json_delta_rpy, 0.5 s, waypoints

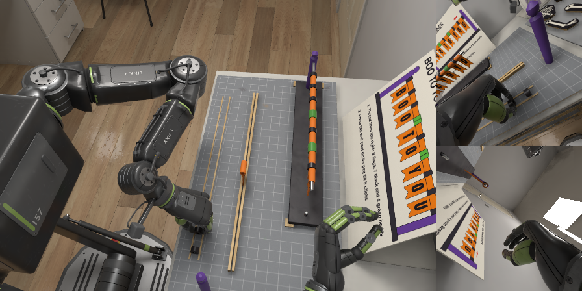R 734 7 238, 83 55 12, -56 79 27, 6, tips 15 36 124, 21 58 125, 4 58 125, -13 58 122, -28 60 109. L 395 40 26, 0 0 -100, -100 -1 0, 5, tips 15 -32 124, 16 -60 126, 7 -44 68, -10 -40 60, -21 -39 55. Base. Camera 561 -283 844, -16 57 -81, 98 17 -7

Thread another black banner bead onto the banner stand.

{"right": {"position": {"x": 0.2, "y": -0.1, "z": -0.1}, "rotation": {"roll": -0.1, "pitch": 0.0, "yaw": 0.0}, "index": {"index_x": 0.0, "index_y": -0.6, "index_z": 0.5}, "middle": {"middle_x": 0.0, "middle_y": 0.1, "middle_z": 0.0}, "ring": {"ring_x": 0.0, "ring_y": -0.1, "ring_z": 0.0}, "little": {"little_x": 0.1, "little_y": 0.0, "little_z": 0.0}}, "left": {"position": {"x": -0.3, "y": -0.2, "z": 26.8}, "rotation": {"roll": 0.0, "pitch": 0.1, "yaw": 0.0}, "grip": 0.00, "thumb": {"thumb_x": 1.2, "thumb_y": -10.7, "thumb_z": -3.3}, "index": {"index_x": 1.5, "index_y": 11.0, "index_z": -3.4}, "middle": {"middle_x": 0.1, "middle_y": -0.1, "middle_z": -5.4}, "ring": {"ring_x": 0.1, "ring_y": -1.7, "ring_z": -4.3}, "little": {"little_x": -0.1, "little_y": -1.3, "little_z": -3.1}}}
